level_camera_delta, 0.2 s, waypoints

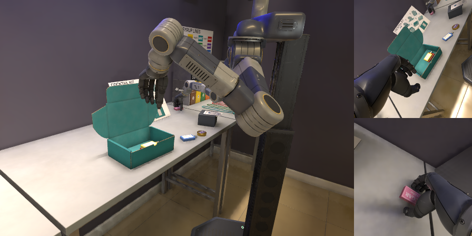R 30 473 1712, -1 100 2, -57 -2 82, 60, tips 15 9 124, 21 84 126, 4 85 125, -13 85 122, -27 87 109. L -56 177 698, -3 100 8, 34 9 -94, 29, tips 15 -25 124, 21 -69 126, 4 -69 125, -12 -70 121, -27 -72 109. Base. Camera 1368, 1 31 95, 100 -4 0

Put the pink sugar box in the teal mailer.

R500500500500500500493t500505500i500495500m500495500r500495500l500495500 L500500500500500500501t500500500i500500500m500500500l500499500
